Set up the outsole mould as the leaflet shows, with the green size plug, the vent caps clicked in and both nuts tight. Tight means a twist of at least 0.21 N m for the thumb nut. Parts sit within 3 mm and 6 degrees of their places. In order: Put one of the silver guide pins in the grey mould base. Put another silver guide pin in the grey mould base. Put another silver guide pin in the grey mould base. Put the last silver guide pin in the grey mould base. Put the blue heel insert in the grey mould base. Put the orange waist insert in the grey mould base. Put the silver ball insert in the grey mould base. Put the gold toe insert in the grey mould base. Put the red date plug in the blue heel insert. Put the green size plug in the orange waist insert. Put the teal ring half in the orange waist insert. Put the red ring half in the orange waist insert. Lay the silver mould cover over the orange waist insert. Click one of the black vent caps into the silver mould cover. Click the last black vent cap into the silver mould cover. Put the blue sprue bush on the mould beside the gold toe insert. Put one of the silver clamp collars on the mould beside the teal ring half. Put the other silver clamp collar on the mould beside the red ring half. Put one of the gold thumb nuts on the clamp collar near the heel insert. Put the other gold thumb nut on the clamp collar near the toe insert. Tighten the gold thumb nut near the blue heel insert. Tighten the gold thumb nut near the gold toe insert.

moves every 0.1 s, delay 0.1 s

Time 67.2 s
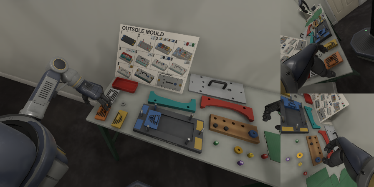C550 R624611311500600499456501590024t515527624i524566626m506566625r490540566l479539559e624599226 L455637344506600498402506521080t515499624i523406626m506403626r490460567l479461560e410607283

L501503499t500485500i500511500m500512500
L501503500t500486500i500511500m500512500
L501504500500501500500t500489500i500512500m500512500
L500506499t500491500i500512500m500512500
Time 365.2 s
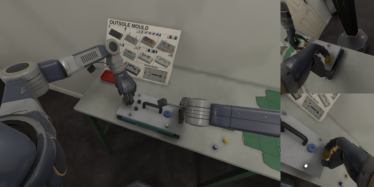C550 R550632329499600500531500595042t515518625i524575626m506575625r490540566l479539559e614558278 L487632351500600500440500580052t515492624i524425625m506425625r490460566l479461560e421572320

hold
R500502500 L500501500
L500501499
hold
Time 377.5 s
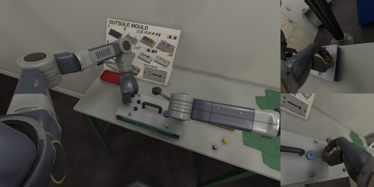C550 R549631329498600502566500575012t521533624i524558625m507563625r490540558l478541552e606569283 L488632351500600499476501597013t519468624i524434626m506446623r490458557l477459552e432568326

Rt493502499i500499500r500501502l501500502 L492502496501501500500t497495499i499506499m501497501r500500503l501501502
Rt493503499i500499500m500496499r500500502l501500503 Lr500501503l502501503
Rr500500503 Lr500501503l501501503
Rt499507499i498497499m500495498 Lt501493499r500501503
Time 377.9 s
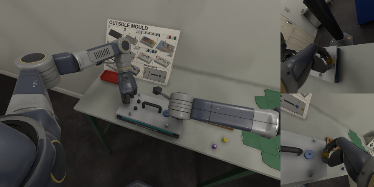C550 R550631330499600501567500574018t516529624i525561626m506563626r490541560l478540555e606569285 L488631351501600500478500597018t515472625i524437626m506441625r490458560l478460554e431568327

Rt499506499i498499499m500498499l501499501 Lt500495499i500501499m500497500l501500502
Rt499499500i499504500m501504500r500499502l501499502 Lt499501499i500496499m500492500r500501503l501500502
Rt499491500i499511500m501511500r500499504l501499503 Lt499507499i500490500m500486501r500501503l501501503
Rt499488500i498513500m502513500r500499504l500499504 Lt499510499i500489500m500486500r500500503
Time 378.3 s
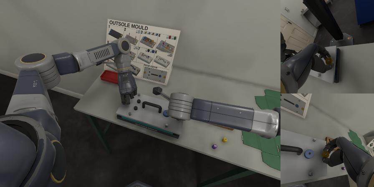C550 R550631329499600501567500574022t516528625i526565626m505565625r490541562l479539557e606569285 L487632351501600500478500597024t515474625i524434625m506436625r490460563l478460557e431568327

Lr500500502l500500502
Rm500505500l500500501 Ll500500501
hold
hold
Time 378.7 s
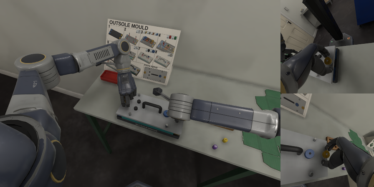C550 R550632329499600500567501574043t515518625i524576626m506576625r490540566l478539560e606569284 L487633351500600500478500597044t514482624i524424626m506424625r490460566l479461560e431568326

hold
hold
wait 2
R500498499 L500498499
R500490499 L500490499
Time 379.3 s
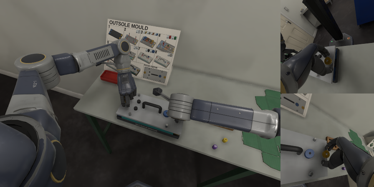C550 R550632329499600500567501574044t515517625i524576626m506576625r490540566l479539560e606570284 L487633351500600500478500597044t514483624i524424626m506424625r490460566l479461560e431568326

R500481499 L500481499
R502476497501499500500 L498477497500499500500
R504476493501496500500 L495476496500496500500e494488499
R507475487500490500500 L489474494500490500500e482486492
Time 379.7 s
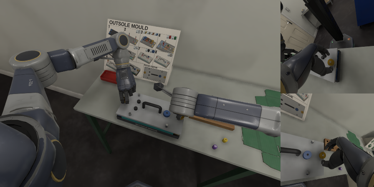C550 R550624328499600500566500575044t515517625i524576626m506576625r490540566l479539560e607567284 L486625350500600500476500597044t514483624i524424626m506424625r490460566l479461560e429566326

R510473481500484500500 L482472492500484500500
R512472478500482500500 L478471491500482500500
R512471478500482500500 L477471491500482500500
R512472479500482500500e526482465 L478471491499482500500e472487479
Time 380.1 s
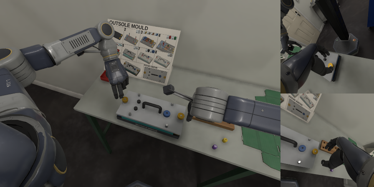C550 R555612321499600500547500588044t515517625i524576625m506576625r490540566l479539560e617560276 L478613348500600501454500589044t514483624i524424626m506424625r490460566l479461560e418560320

R512473480500482500500 L479472491499482500500
R510477483499485500500 L483477492500485500500
R507483487499490500500 L487483494500490500500
R503491493500495500500 L493491497500495501500
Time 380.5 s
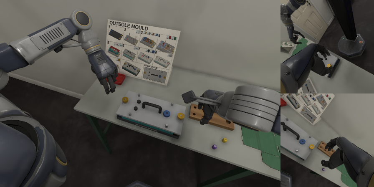C550 R560602313499600500524500597044t515517625i524576625m506576625r490540566l479539560e627554261 L470602345500600500434500575044t514483624i524424626m506423625r490460566l479461560e407556310

hold
L500500500500500500500
hold
hold
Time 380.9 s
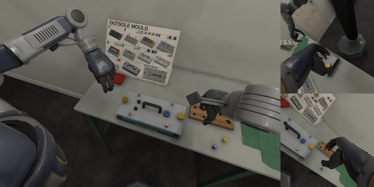C550 R560600312500600500521500598044t515517625i524576625m506576625r490540566l479539560e629554258 L468601344500600500432500573044t514483624i524424626m506424625r490460566l479461560e405555308

hold
hold
hold
hold
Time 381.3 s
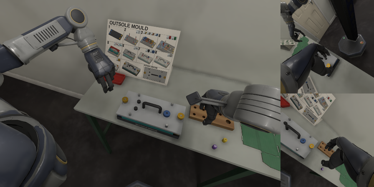C550 R560600312500600500521500598044t515517625i524576625m506576625r490540566l479539560e629554258 L468601344500600500432500573044t514483624i524424626m506424625r490460566l479461560e405555308

hold
hold
hold
hold
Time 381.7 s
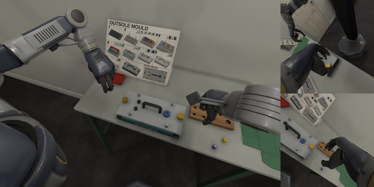C550 R560600312500600500522500598044t515517625i524576625m506576625r490540566l479539560e629554258 L468601344500600500432500573044t514483624i524424626m506424625r490460566l479461560e405555308

hold
hold
hold
hold
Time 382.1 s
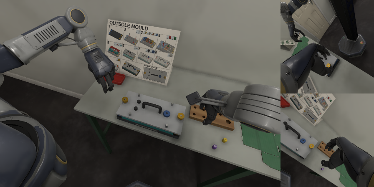C550 R560600312499600500522500598044t515517625i524576625m506576625r490540566l479539560e629554258 L468601344500600500432500573044t514483624i524424626m506424625r490460566l479461560e405555308

done
